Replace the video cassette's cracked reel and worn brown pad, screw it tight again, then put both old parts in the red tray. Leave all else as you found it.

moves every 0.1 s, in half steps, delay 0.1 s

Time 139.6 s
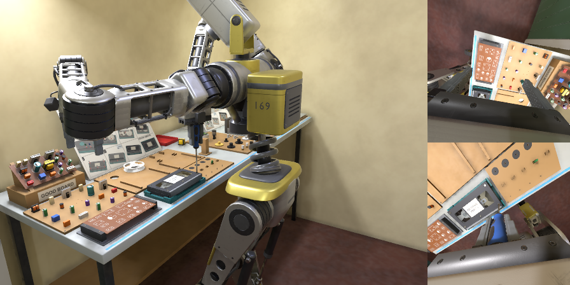C517 R481585527500600501567500574025e502468558 L409565456500600500416500554110e441527393

R502512502498380498500
R504512502498380498500
R503510504498380498500
R503510504500380498500
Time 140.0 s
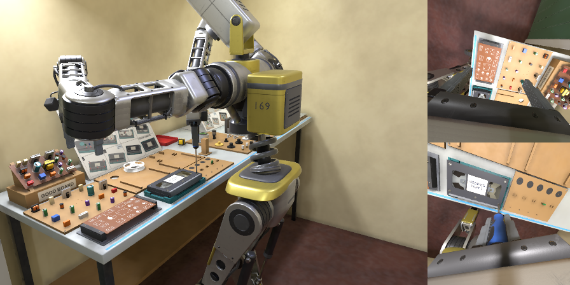C517 R481585528499600500495500600025e500473567 L409565456500600500416500554110e441527393

R502510504500380498500e485536537
R502510504500380498500e488534533
R502512504500380498500e488536531
R502512504502380498500e489536527
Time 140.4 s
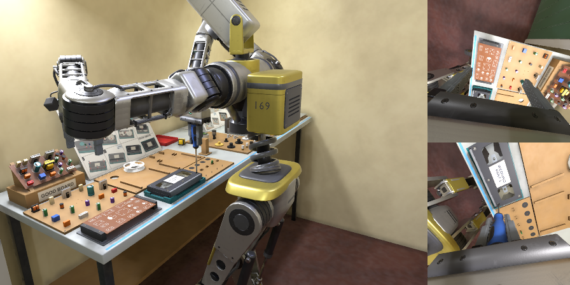C517 R481585528499600499413500549025e498481578 L409565456500600500416500554110e441526393

R499512506502380498500e489534525
R499510506502380498500e489532521
R500510504502380500500e490530517
R500510504502380500500e490528513
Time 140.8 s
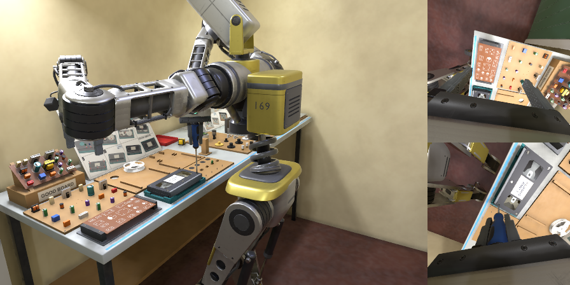C517 R480585528500600499407500463025e497487584 L409565456500600500416500554110e441527393

R498512504502380500500e491526511
R498512502502380500500e489528509
R498512502502380500500e491524511
R498512502502380500500e491522509
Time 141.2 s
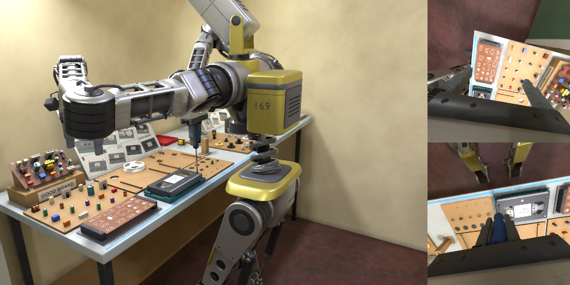C517 R480585528501600500472500404025e497491587 L409565456500600500416500554110e441527393

R498512502500380502500e493524509
R500512502500380502500e495522509
R500512502500380502500e495522507
R498512500500388500500e493522507
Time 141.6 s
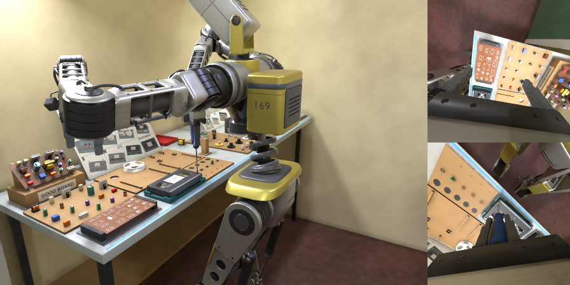C517 R480585527500600500557500418025e496495589 L409565456500600500416500554110e441527393

R498512500500430500500
R498512500500474502500
R500512502
hold
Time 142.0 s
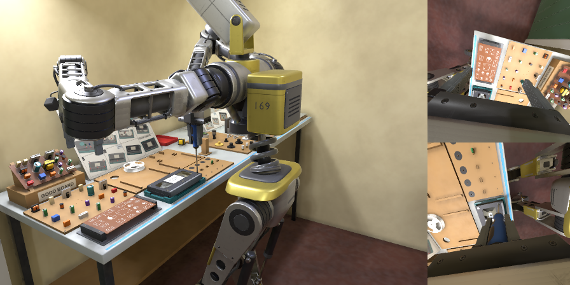C517 R480585527501600501586500448025e496496589 L409565456500600500416500554110e441527393

R498510502
R498502502
R498496502500506500500
R498494502500548500500
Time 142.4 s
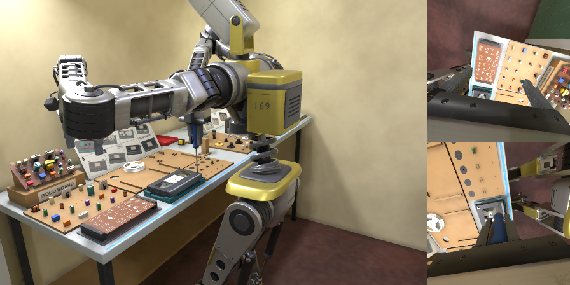C517 R480585527500600500585500448025e496496589 L409565456500600500416500554110e441527393

R498496502500594500500e503482492
R498498502500612500500
R498498502500616502500
R500500502500616500500e504480486
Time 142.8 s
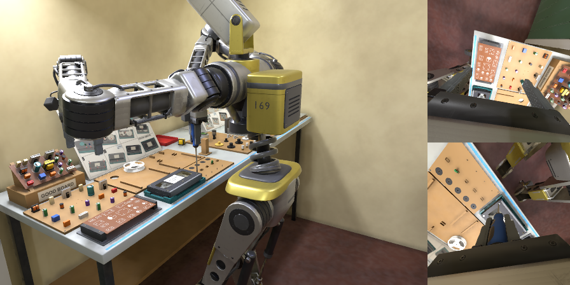C517 R480584528500600500532500405025e497492588 L409565456500600500416500554110e441526393

R502500502500616500500
R500500502500616500500
R500500502500616500500e504476482
R502502502500616500500
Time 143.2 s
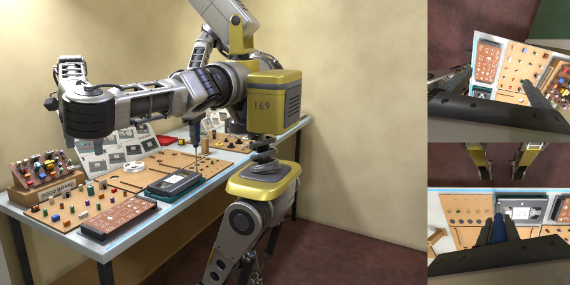C517 R480584528500600500446500416025e498487584 L409565456500600500416500554110e441526393

R502502500500616500500
R502500500500618500500e505472474
R502498498500618500500
R502498498500616500500
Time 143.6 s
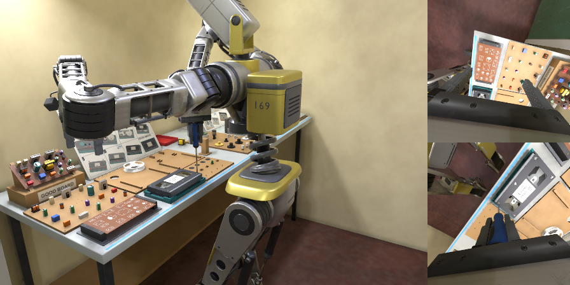C517 R480584528500600500401500490025e499481579 L409565456500600500416500554110e441527393

R500500498500616500500e506468465
R500500500500616500500
R502500498500616500500
R502500498500616500500e508466451
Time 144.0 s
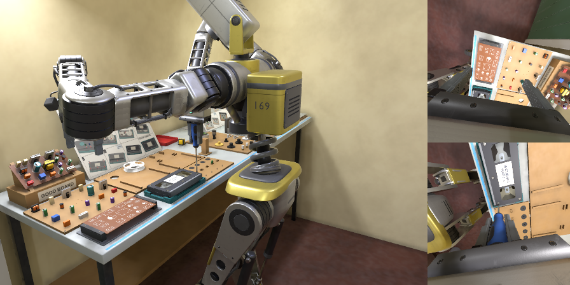C517 R481584528500600500430500571025e500474571 L409565456500600500416500554110e441527393

R500500500500616500500
R500500498500616500500
R500500498500616500500
R500500498502616500500
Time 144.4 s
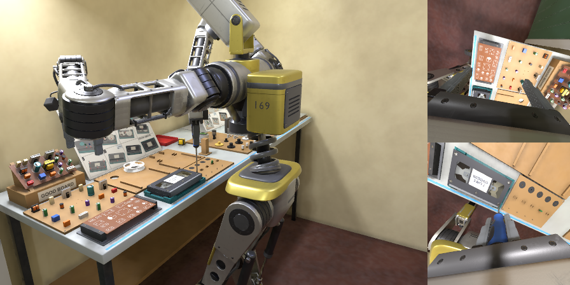C517 R481584528500600500500500600025e502469562 L409565456500600500416500554110e441526393

R498500498500616498500
R498500500500616500500e511488459
R498500500500608500500e507494477
R500506500500566500500e495504493
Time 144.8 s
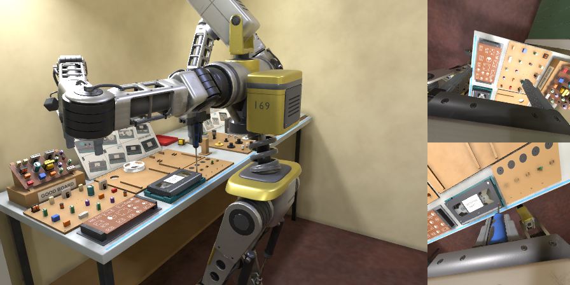C517 R481584527500600500579500562025e504465550 L409565456500600500416500554110e441527393

R500512500500514500500
R502510500500452500500e484516530
R502510500500404500500
R502510502498384498500
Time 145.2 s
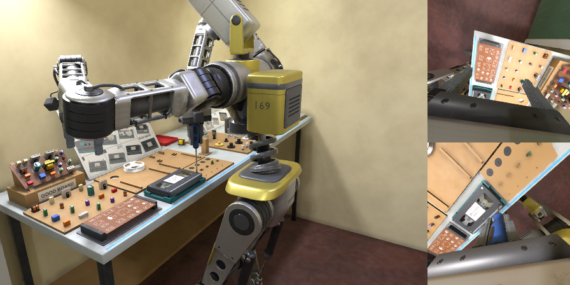C517 R481585527499600501581500559025e502467555 L409565455500600500416500554110e441526393

R502510502498380498500
R504512502500380498500
R504510502500380498500
R503510504500380498500
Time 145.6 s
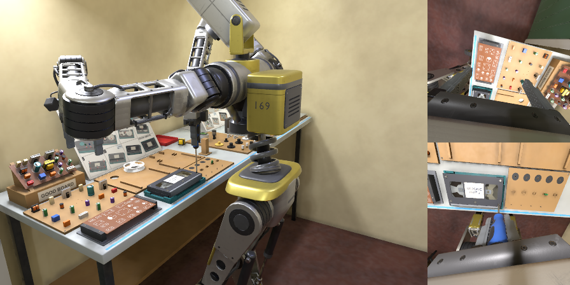C517 R481585527499600501505500600025e500473568 L409565456500600500416500554110e441526393

R501510506500380498500
R501510506500380498500e489536539
R499510506500380498500e488534531
R500510504502380498500e488534529
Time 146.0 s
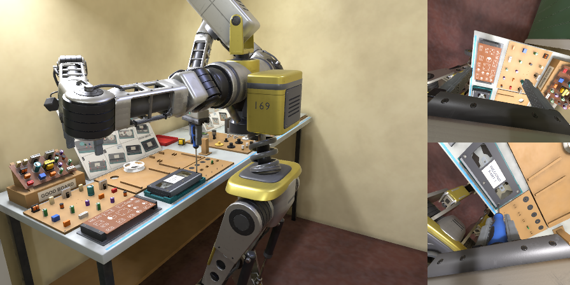C517 R481585528500600499425500566025e499480578 L409565456500600500416500554110e441526393

R500510504502380500500e489534525
R500510504502380500500e489530521
R497510506502382500500e490528517
R498510504502382500500e490528515
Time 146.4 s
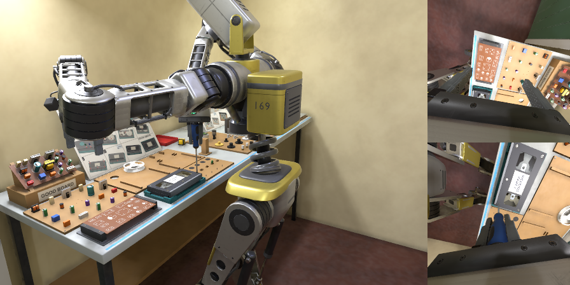C517 R480585528500600499401500483025e498486583 L409565456500600500416500554110e441526393

R498510504502380500500e492526515
R498510504502380500500e493526511
R498512502502380502500e491524509
R498512502502380502500e491522509
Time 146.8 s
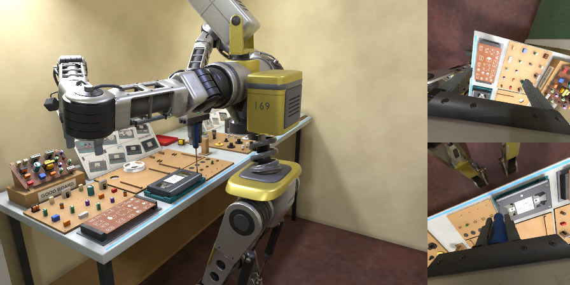C517 R480585528501600499452500413025e497491586 L409565456500600500416500554110e441527393

R498512502500380502500e493522507
R498512502500380500500e493522509
R498512500500380502500e493522507
R500512500500380502500e493522507
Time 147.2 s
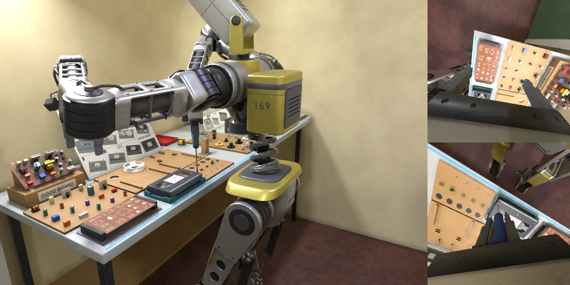C517 R480585527501600500538500408025e496494588 L409565456500600500416500554110e441526393

R500512500500388502500e495520507
R498512500500430500500
hold
hold
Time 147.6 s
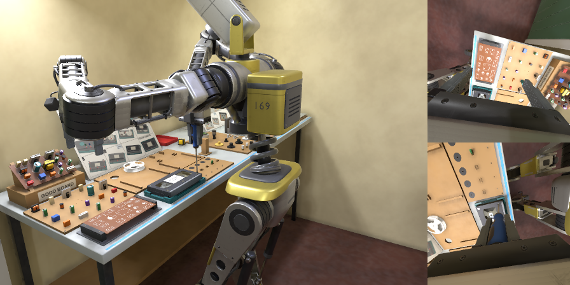C517 R480585527501600501586500448025e496496589 L409565456500600500416500554110e441527393

R500512502498498502500
hold
hold
R498502502
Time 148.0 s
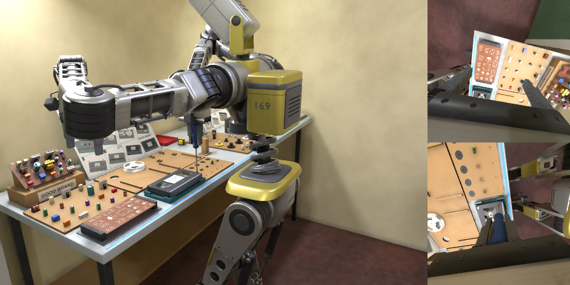C517 R480585527500600500586500449025e496496589 L409565456500600500416500554110e441527393

R498496502500506500500
R498494502500548500500
R500496500500592500500e503480492
R500498502500612500500
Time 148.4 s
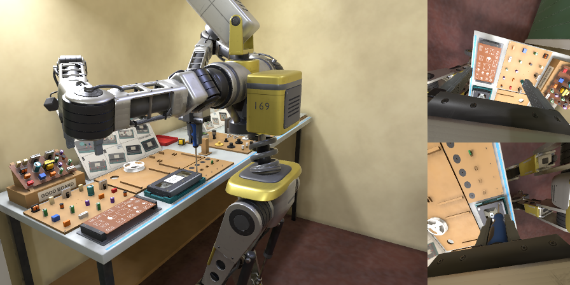C517 R480584528501600500570500428025e497494589 L409565456500600500416500554110e441527393

R498500502500616500500
R500500502500616500500e504480486
R502500502502616500500
R502498500500616500500
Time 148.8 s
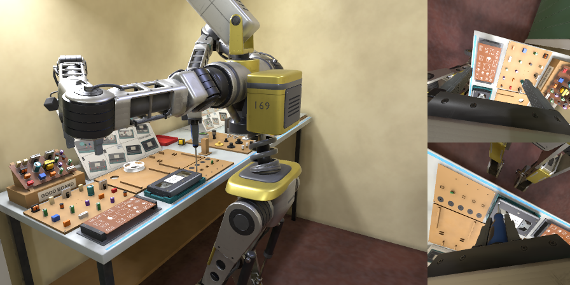C517 R480584528501600500500500400025e497491587 L409565456500600500416500554110e441526393

R502498500500616500500e504476482
R500500500500618500500
R500500500500618500500e505472478
R502500500500616500500
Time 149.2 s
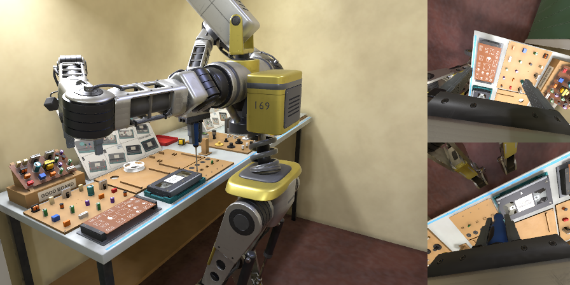C517 R480584528501600500415500447025e498484582 L409565456500600500416500554110e441526393

R502500500500616500500
R502500500500616500500e506470468
R502500500502616500500
R502500498502616500500
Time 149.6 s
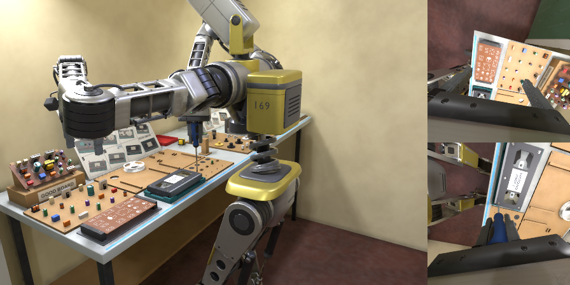C517 R481584528500600500406500533025e499478576 L409565456500600500416500554110e441526393

R502500498500616500500
R500500498500616500500e512466453
R500498498500616500500
R500498498500616500500
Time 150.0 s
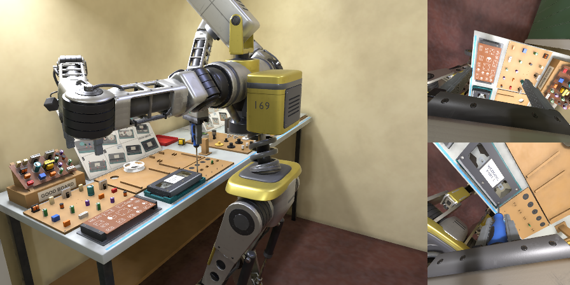C517 R481584528500600500467500594025e502471566 L409565456500600500416500554110e441527393

R500500500500616500500
R500502500502616500500
R498500498502616500500
R498500498500616500500
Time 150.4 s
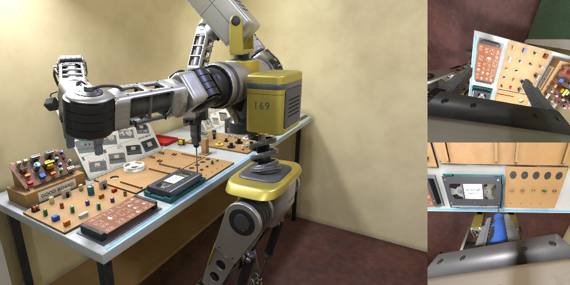C517 R481584528500600500553500585025e504465553 L409565456500600500416500554110e440527393

R498500500500608500500e505494472
R500506500500566500500e495504493
R500512500500514500500
R502510500500452500500
